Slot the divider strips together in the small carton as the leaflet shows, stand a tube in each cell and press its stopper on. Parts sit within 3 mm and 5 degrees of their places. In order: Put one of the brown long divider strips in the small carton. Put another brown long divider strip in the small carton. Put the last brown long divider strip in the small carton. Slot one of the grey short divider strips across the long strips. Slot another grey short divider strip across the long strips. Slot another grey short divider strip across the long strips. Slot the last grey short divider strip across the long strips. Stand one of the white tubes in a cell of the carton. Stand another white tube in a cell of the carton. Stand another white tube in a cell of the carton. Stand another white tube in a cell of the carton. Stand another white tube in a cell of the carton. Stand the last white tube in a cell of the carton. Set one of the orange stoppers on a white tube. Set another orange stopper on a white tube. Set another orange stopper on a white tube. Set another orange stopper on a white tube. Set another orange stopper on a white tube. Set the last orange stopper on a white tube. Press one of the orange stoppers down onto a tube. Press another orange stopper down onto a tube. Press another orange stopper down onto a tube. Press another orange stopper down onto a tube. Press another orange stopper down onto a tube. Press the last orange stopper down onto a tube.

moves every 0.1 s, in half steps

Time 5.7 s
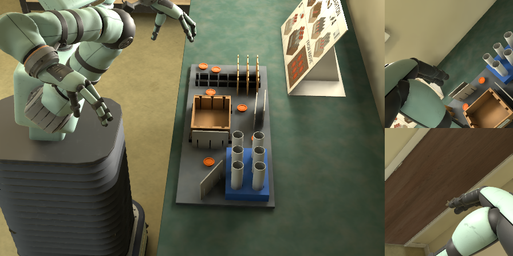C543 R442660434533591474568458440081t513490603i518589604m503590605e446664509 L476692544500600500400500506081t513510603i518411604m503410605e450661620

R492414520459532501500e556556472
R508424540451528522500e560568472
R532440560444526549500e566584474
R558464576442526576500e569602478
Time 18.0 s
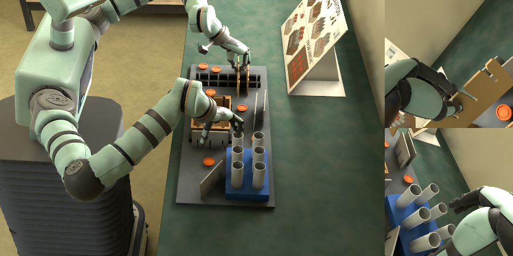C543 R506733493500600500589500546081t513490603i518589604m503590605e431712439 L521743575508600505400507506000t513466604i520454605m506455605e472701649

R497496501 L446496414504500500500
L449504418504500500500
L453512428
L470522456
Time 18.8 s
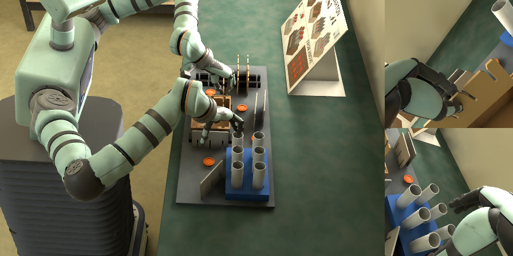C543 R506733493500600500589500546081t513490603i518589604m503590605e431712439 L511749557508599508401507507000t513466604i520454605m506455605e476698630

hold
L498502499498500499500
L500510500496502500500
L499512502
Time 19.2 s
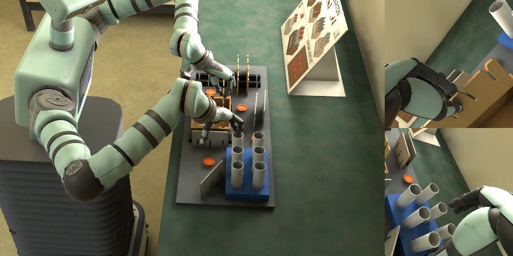C543 R506733492500600500589500546081t513490603i518589604m503590605e431712439 L511750557508600506401507508000t513466604i520454605m506455605e476699630

L499512504
L497510501
L498508499
L497506497
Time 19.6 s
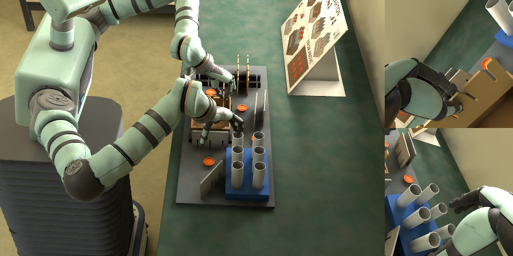C543 R506733493500600500589500546081t513490603i518589604m503590605e431712439 L511753556508600506401507508000t513466604i520454605m506455605e477701630

L498504495
L498504499496500500500
L497504507489500500500
L497506512487500499500
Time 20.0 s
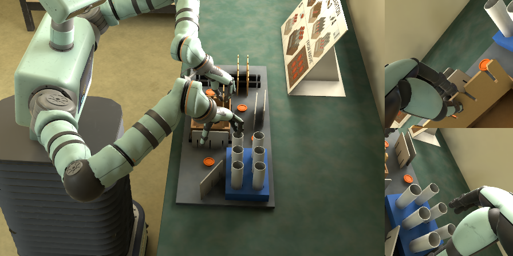C543 R506733492500600500589500546081t513490603i518589604m503590605e431712439 L511755556508600501401507507000t513466604i520454605m506455605e477702631

L497510512489500500500
hold
hold
hold
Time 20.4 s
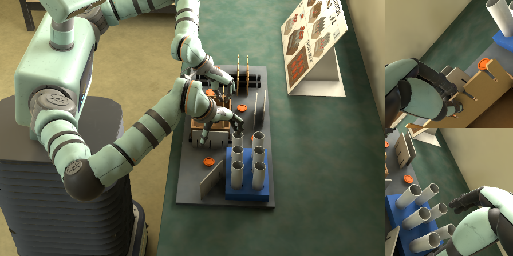C543 R506733493500600500589500546081t513490603i518589604m503590605e431712439 L511756557507600498401508507000t513466604i520455605m506455605e477704634

L499508502
L500522504
L500530504497500501500
L499534502497502501500
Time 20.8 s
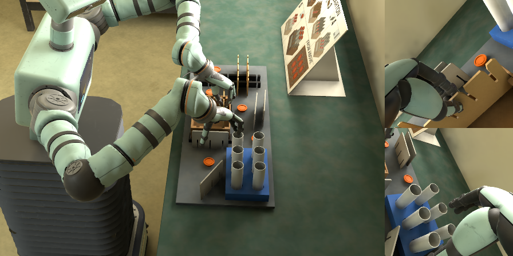C543 R506733493500600500589500546081t513490603i518589604m503590605e431712439 L511762557507600497401507507000t513466604i520455605m506455605e478707634

L499532502
L499522502
L497510503499500502500
hold
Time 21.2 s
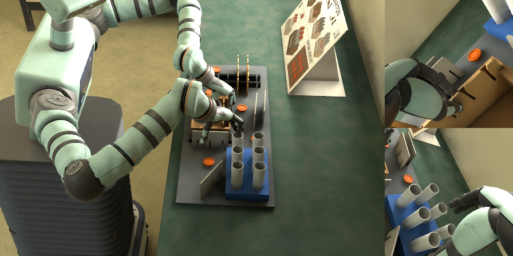C543 R506733493500600500589500546081t513490603i518589604m503590605e431712439 L511766557506600497401506508000t513466604i520455605m506455605e479711635

L497498501
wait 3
Lt500496498i500502499m499502499
L499496502t501500500i500501500m500501500
Lt500501500i500499500m500499500
L497494503t500501500i500498500m500498500
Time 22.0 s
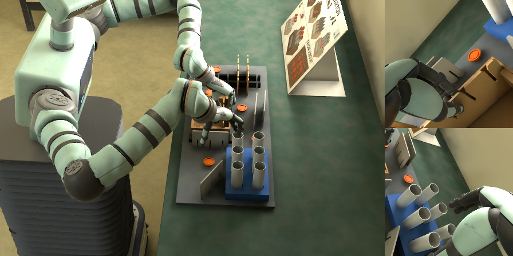C543 R506733493500600500589500546081t513490603i518589604m503590605e431712439 L511766557506600497400506508002t513468605i520454606m506454605e479711635

L497480503t500502500i500497500m500497500
L499462504t500503500i500497500m500497500
L501440509t500505500i500495500m500495500
L505428519
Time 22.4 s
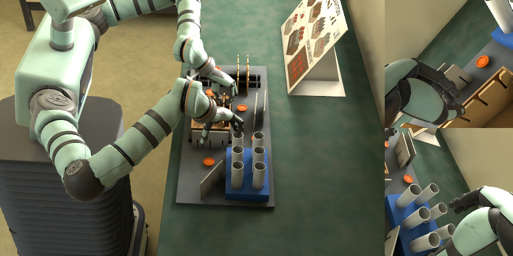C543 R506733492500600500589500546081t513490603i518589604m503590605e431712439 L512757558506600497400506508010t513472605i520449605m506450605e477707636

L517442550501498498500i500498500
L531464581
L538484594
L540494600502500501500
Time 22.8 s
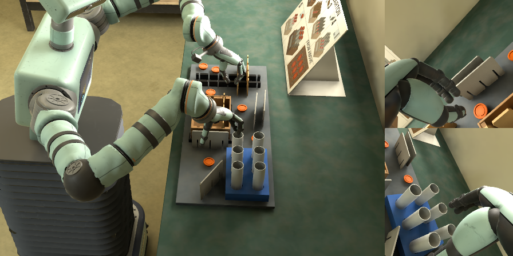C543 R506733493500600500589500546081t513490603i518589604m503590605e431712439 L519750575506600497400507507013t513473605i520448605m506448605e473704649

L539498599
L539498597503498499500
L539498597
L537500596
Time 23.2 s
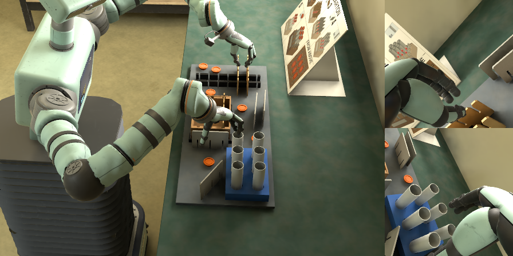C543 R506733493500600500589500546081t513490603i518589604m503590605e430712438 L528750594506600498400507507013t513473605i520448605m506448605e466708664

L534516589503500499500
L527534573
L516538543501498498500
L505534515
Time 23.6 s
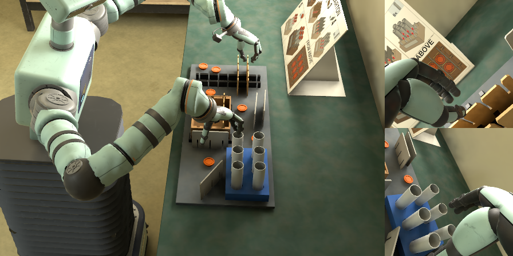C543 R506733493500600500589500546081t513490603i518589604m503590605e431712438 L534758610507600499400507506013t513473605i520448605m506448605e461712671

L499518502
hold
hold
hold
L498512499
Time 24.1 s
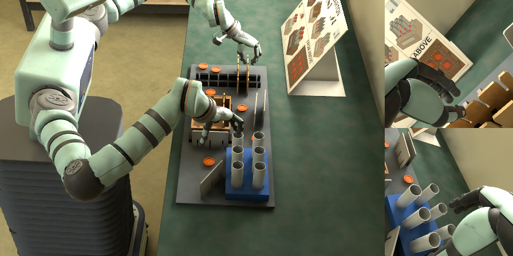C543 R506732493500600500589500546081t513490603i518589604m503590605e431712439 L534760610507600499400507506013t513473605i520448605m506448605e461714671

L498528499
L498532499
L496528500
L496516500
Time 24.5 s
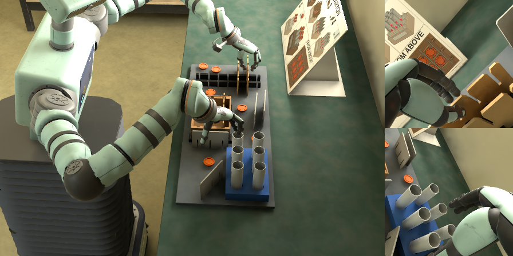C543 R506733493500600500589500546081t513490603i518589604m503590605e431712439 L534767610507600499400507506013t513473605i520448605m506448605e462717671

hold
hold
hold
Lt500494500i500505500m499505500
hold
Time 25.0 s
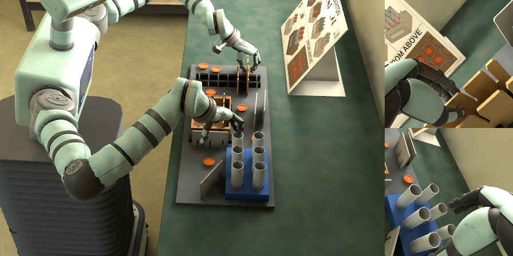C543 R506733493500600500589500546081t513490603i518589604m503590605e431712439 L534767610507600499400507506011t513472605i520449606m506449605e462717671

Lt500494500i500506500m500505500
Lt500495500i500506500m500505500
Lt500495500i500505500m500505500
Lt500498499i499502499m500501499
